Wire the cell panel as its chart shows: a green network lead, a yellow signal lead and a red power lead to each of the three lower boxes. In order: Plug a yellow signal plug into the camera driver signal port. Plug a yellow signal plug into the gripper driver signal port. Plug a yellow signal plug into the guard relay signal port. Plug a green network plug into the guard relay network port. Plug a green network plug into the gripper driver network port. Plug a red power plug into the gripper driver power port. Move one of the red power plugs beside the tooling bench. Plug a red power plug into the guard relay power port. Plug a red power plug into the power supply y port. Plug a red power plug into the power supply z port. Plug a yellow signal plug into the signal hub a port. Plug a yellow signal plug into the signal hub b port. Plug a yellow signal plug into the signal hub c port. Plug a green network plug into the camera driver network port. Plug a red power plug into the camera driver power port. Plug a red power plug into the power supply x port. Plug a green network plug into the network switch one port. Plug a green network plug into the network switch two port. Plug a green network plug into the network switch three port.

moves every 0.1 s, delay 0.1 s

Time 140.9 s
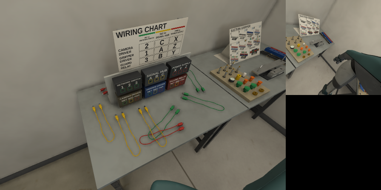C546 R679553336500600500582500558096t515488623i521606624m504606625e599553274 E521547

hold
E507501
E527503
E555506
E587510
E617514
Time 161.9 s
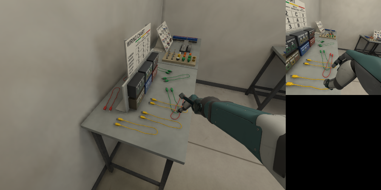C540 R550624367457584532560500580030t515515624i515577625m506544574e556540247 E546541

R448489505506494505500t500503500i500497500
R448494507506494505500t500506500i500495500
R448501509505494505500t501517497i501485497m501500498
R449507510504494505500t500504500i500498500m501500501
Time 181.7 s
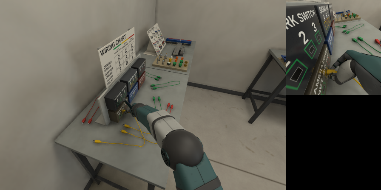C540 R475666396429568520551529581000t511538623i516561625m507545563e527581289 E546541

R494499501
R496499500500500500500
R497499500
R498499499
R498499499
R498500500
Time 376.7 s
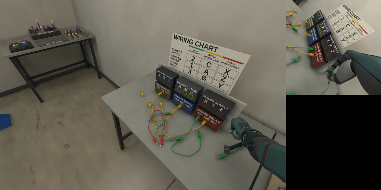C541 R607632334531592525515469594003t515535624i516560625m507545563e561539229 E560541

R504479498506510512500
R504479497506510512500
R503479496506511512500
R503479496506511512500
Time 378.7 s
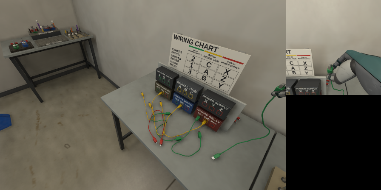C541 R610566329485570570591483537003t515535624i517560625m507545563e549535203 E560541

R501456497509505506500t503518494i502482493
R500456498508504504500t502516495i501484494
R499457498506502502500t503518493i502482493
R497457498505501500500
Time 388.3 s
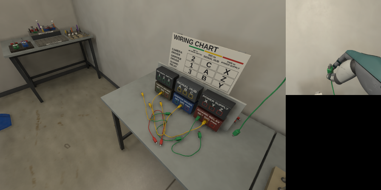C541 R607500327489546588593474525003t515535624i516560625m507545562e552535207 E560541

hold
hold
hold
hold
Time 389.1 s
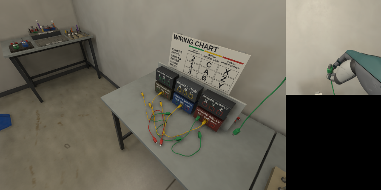C541 R607500327489546588593474525003t515535624i516560625m507545562e552535207 E560541

hold
hold
hold
hold
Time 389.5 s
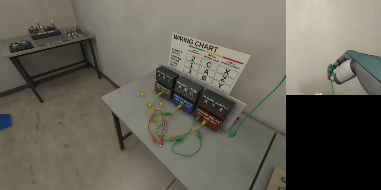C541 R607500327489546588593474525003t515535624i516560625m507545562e552535207 E560541

hold
hold
hold
hold
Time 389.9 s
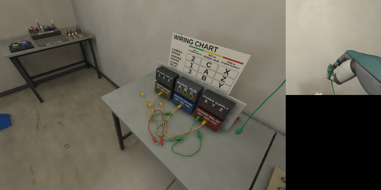C541 R607500327489546588593474525003t515535624i516560625m507545562e552535207 E560541

hold
hold
hold
hold
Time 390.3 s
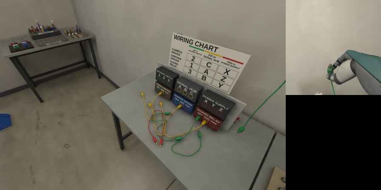C541 R607500327489546588593474525003t515535624i516560625m507545562e552535207 E560541

hold
hold
hold
hold
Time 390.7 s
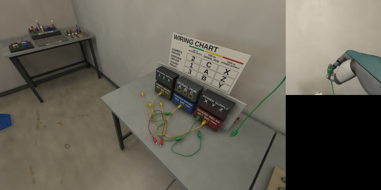C541 R607500327489546588593474525003t515535624i516560625m507545562e552535207 E560541

hold
hold
hold
hold
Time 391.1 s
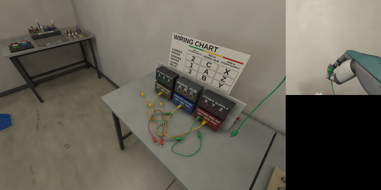C541 R607500327489546588593474525003t515535624i516560625m507545562e552535207 E560541

hold
hold
hold
hold
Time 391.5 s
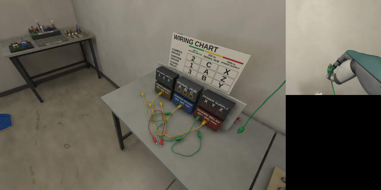C541 R607500327489546588593474525003t515535624i516560625m507545562e552535207 E560541

hold
hold
hold
hold
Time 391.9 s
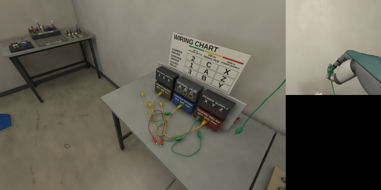C541 R607500327489546588593474525003t515535624i516560625m507545562e552535207 E560541

hold
hold
Ri502483493
hold
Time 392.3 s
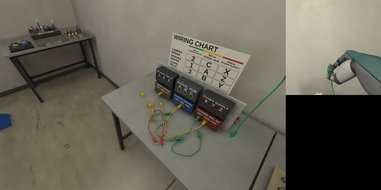C541 R607500327489546588593474525003t515535624i516560625m507545562e552535207 E560541

hold
hold
hold
hold
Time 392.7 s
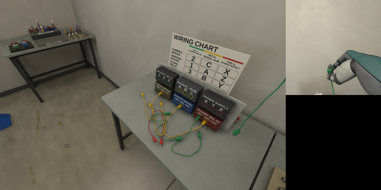C541 R607500327489546588593474525003t515534624i516559625m507545562e552535207 E560541

hold
hold
hold
hold
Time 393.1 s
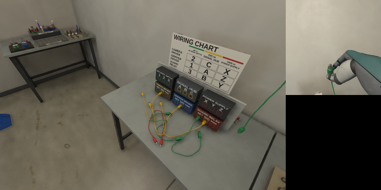C541 R607500327489546588593474525003t515534624i516559625m507545562e552535207 E560541

hold
hold
hold
hold
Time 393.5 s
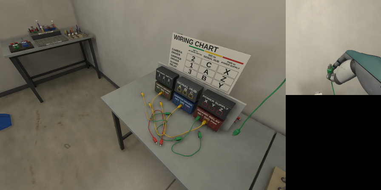C541 R607500327489546588593474525003t515534624i516559625m507545562e552535207 E560541

hold
hold
hold
hold
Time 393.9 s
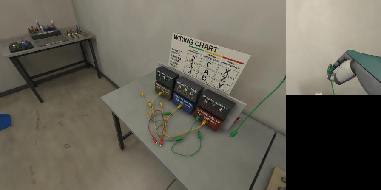C541 R607500327489546588593474525003t515534624i516559625m507545562e552535207 E560541

hold
hold
hold
hold
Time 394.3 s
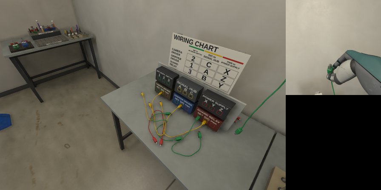C541 R607500327489546588593474525003t515534624i516559625m507545562e552535207 E560541

hold
hold
hold
hold
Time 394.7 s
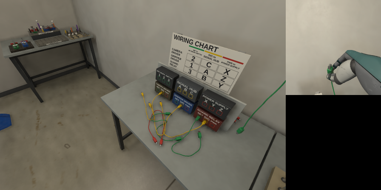C541 R607500327489546588593474525003t515534624i516559625m507545562e552535207 E560541

hold
hold
hold
hold
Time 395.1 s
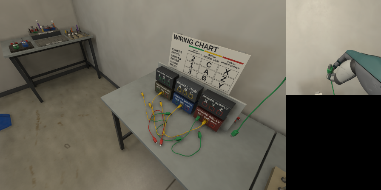C541 R607500327489546588593474525003t515534624i516559625m507545562e552535207 E560541

hold
hold
R497500502500499500500
R493500504500498500500
